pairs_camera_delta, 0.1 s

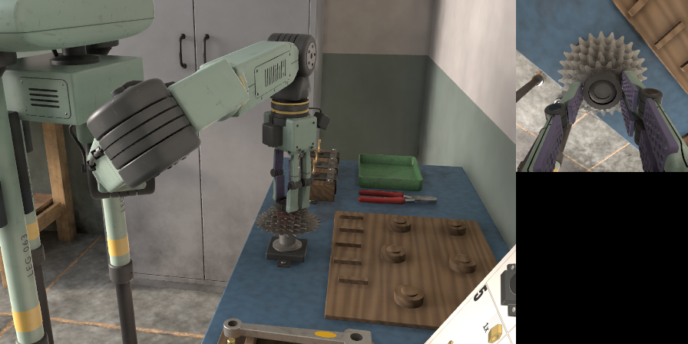R 54 41 932, 0 94 34, 57 27 -77, 42. Base. Camera 459, 0 -94 -34

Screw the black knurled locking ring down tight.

position x=+0 y=+0 z=-1 rotation rx=+0.0 ry=+24.0 rz=+8.6 grip=-10 | base forward=+0 left=+0 turn_left=+0.0
